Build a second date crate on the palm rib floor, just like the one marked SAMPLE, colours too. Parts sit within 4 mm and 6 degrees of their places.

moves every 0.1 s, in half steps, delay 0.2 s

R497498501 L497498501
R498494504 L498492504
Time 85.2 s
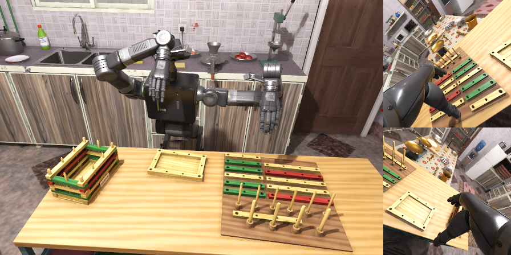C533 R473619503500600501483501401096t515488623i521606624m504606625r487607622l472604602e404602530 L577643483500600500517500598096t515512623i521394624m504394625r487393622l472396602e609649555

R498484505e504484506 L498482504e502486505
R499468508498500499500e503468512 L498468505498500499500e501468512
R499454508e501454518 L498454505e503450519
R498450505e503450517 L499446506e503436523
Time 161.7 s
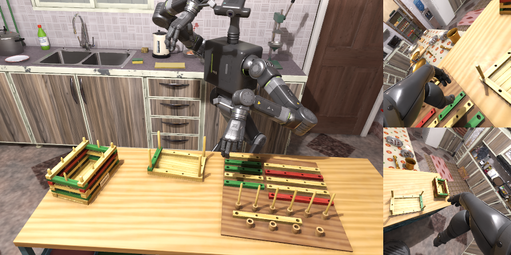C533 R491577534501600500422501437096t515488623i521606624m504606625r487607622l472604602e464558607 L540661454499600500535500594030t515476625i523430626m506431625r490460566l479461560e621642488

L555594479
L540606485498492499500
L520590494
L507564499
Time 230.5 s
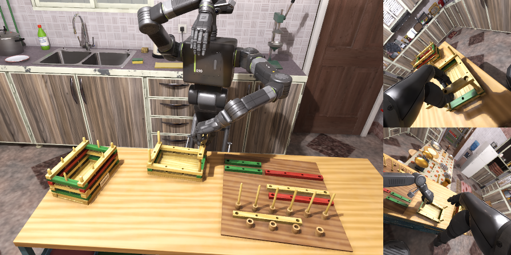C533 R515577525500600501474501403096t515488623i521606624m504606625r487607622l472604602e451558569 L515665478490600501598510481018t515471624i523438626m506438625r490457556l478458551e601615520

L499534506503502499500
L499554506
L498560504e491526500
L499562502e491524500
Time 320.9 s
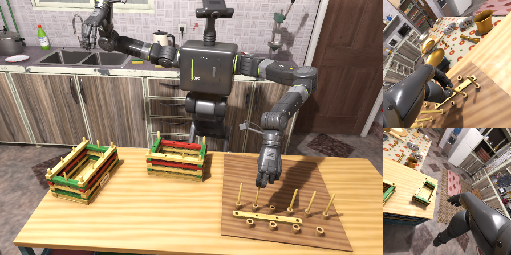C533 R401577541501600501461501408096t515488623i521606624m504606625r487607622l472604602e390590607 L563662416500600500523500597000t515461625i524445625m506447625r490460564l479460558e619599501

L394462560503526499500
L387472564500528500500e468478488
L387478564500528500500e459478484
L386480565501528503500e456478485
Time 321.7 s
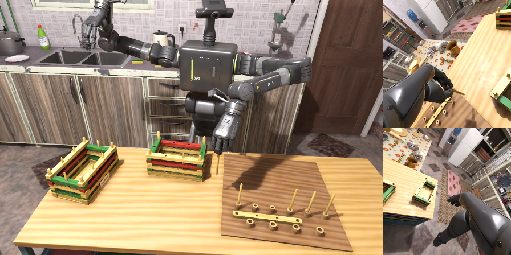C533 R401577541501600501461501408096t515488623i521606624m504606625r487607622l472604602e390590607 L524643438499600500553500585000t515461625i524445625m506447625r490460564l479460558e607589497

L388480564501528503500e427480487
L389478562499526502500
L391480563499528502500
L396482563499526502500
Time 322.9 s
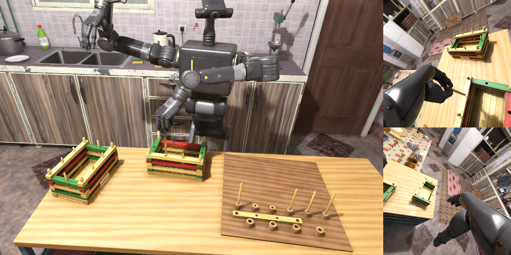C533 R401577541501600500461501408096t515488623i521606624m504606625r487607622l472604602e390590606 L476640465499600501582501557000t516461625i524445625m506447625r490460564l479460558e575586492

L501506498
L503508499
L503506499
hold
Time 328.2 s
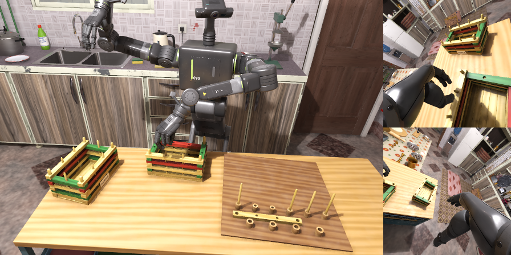C533 R401577541501600500461501408096t515488623i521606624m504606625r487607622l472604602e390590607 L476659465498600500582502557025t515473625i524433625m506433625r490460566l479461560e574595490

L538498478500492500500
L569498458500482500500e548496501
L598498441500474500500e566490505
L614496430500472500500e577496508
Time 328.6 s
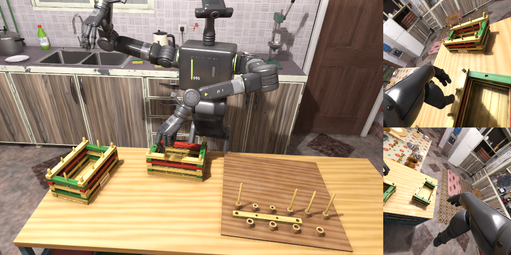C533 R400577541501600500461501408096t515488623i521606624m504606625r487607622l472604602e390590607 L478659463499600500581501559032t515476625i524430625m506430625r490460566l479461560e576595490

L620496426500470500500e578500511
L623498425501470498500e572498515
Re501498507 L620498426501470498500
L621498425501468498500
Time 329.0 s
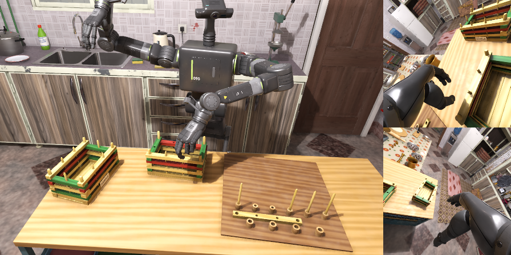C533 R401577541501600500461501408096t515488623i521606624m504606625r487607622l472604602e390590606 L500659449498600499568502573034t515477625i524428625m506428625r490460566l479461560e592594491

L620494426500468500500
L625500426500470500500
L625498424500470500500e542508514
L623502425501468498500e528506510
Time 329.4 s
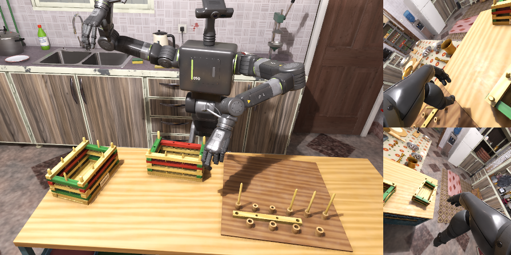C533 R400577541501600500461501408096t515488623i521606624m504606625r487607622l472604602e390589607 L524658434499600500551501586034t515477625i524428625m506428625r490460566l479461560e604595494

L621508425501466498500e519510506
L612532429500466500500e511524500
L604560432498468499500e502534496
L583592447498478499500
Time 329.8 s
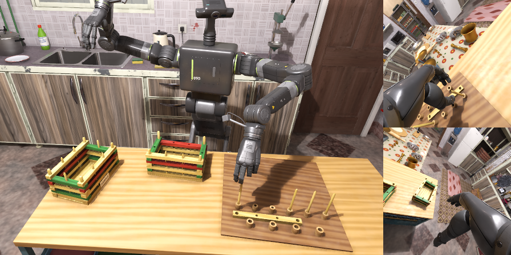C533 R401577541501600500461501408096t515488623i521606624m504606625r487607622l472604602e390589607 L549659418500600501530499595034t515477625i524428625m506428625r490460566l479461560e611597497

L556610463
L530606481
L514586493
L503552499498500499500
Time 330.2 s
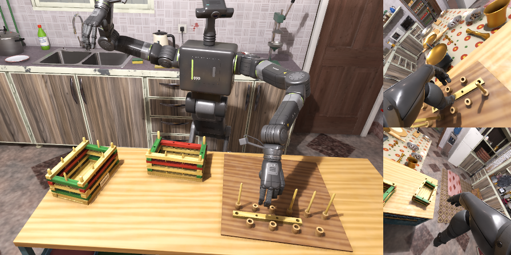C533 R401577541501600500461501408096t515488623i521606624m504606625r487607622l472604602e390589607 L566676407499600500515500599034t515477625i524428625m506428625r490460566l479461560e610607496

L499522502
hold
hold
hold
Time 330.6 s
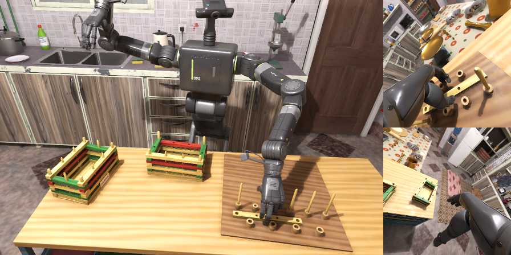C533 R401577541501600501461501408096t515488623i521606624m504606625r487607622l472604602e390589607 L568688405500600500514500599034t515477625i524428625m506428625r490460566l479461560e608614495

L500520500e489504495
L500540500
L499542502
L499528502
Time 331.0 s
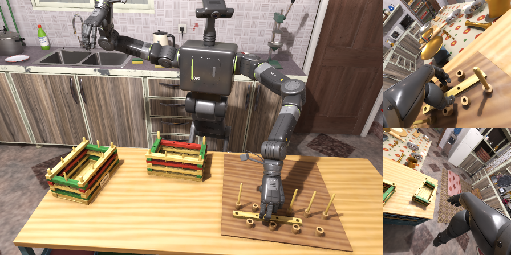C533 R401577541501600500461501408096t515488623i521606624m504606625r487607622l472604602e390589607 L568689405500600500514500599034t515477625i524428625m506428625r490460566l479461560e607614494

L501514503
hold
hold
Lt500495500i500503500m500502500
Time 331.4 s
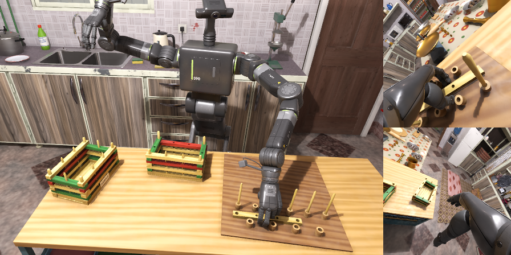C533 R401577541501600501461501408096t515488623i521606624m504606625r487607622l472604602e390589607 L567696406500600500515500599034t515477625i524428625m506428625r490460566l479461560e605617494

Lt500493500i500505500m500505500
Li500505500
Lt500495500i500505500m500505500
Lt500495500i500505500m500505500
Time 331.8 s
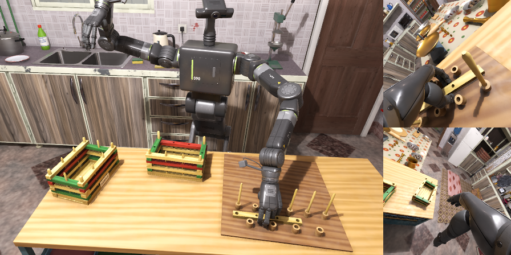C533 R401577541501600500461501408096t515488623i521606624m504606625r487607622l472604602e390589607 L567696406500600500515500599025t515472625i524432625m506432625r490460566l479461560e605617494

Li500505500m500505500
Lt500498500i499502500m500501500
Lt500494498i499503499m500501499r500500499l500500499
Lt501489496i499504498m500503498r500500497l500500498
Lt501487496i499506498m499505498l501500497
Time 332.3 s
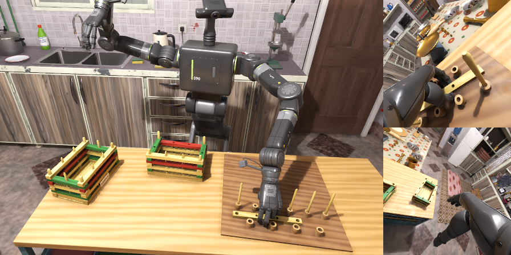C533 R401577541501600500461501408096t515488623i521606624m504606625r487607622l472604602e390589607 L567696406500600500515500599019t515470625i524436626m507436626r490460566l479461560e605617494

Lr500500497
Li499507498r500500497l501499497
L500480500r500500497
L500450500r500500497l500500498
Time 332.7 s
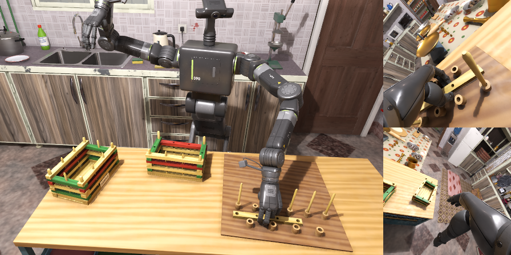C533 R401577541501600501461501408096t515488623i521606624m504606625r487607622l472604602e390589607 L567696406500600500515500599018t515468624i524436625m506436625r490460563l479461557e605617494

L501412498r500500497l500500498
L504384502e526444510
L496366509e526430511
L487362520r499499498l500499498e524430515
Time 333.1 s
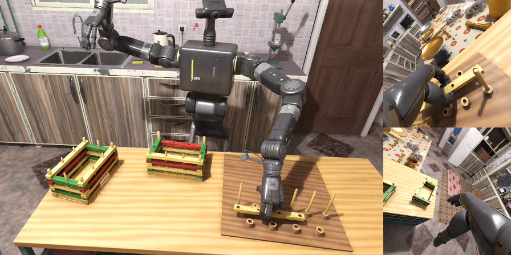C533 R401577541501600501461501408096t515488623i521606624m504606625r487607622l472604602e390589607 L567685405500600500514500599018t515468624i524436625m506436625r491460559l479460553e608613495

L463386545502500501500e521438516
L438426575e522450519
L418464597r500499499l500499499e514464513
L409488606500502500500e502476505
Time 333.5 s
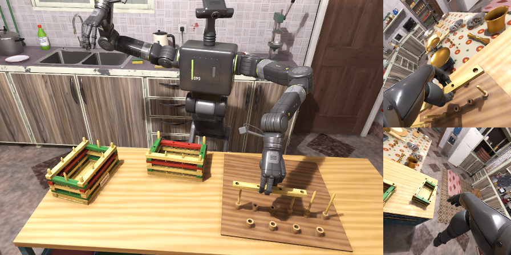C533 R401577541501600501461501408096t515488623i521606624m504606625r487607622l472604602e390589607 L562660411500600500514500599018t515468624i524436625m506436625r490459557l479459552e613600497

L406498605e491478500
L404504608m500506498r500498499e475484491
L405502607502502501500e468484488
L409502606e461486485
